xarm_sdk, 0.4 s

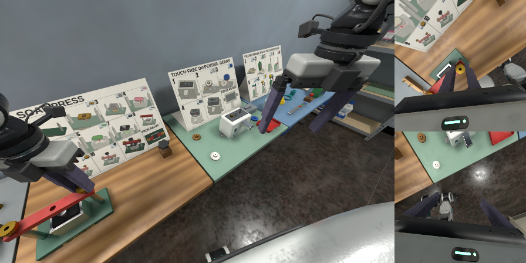R 321 -331 1046, 0 0 -100, -28 -96 0, 128. L 394 231 914, 0 0 -100, -26 -97 0, 28. Base. Camera 148 -25 1281, 68 -22 -70, -30 -95 0
right.set_servo_cartesian([320.7, -330.6, 1046.4, 180.0, 0.1, -16.3])
right.set_gripper_position(850)
left.set_servo_cartesian([394.4, 231.0, 914.4, 179.9, -0.1, -15.0])
left.set_gripper_position(188)
base.move(0.0, 0.0, 0.0)

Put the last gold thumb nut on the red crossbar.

right.set_servo_cartesian([321.1, -330.3, 1046.8, 180.0, 0.0, -16.3])
left.set_servo_cartesian([393.6, 231.9, 911.3, 180.5, 0.0, -65.5])
left.set_gripper_position(4)
base.move(0.0, 0.1, 0.0)
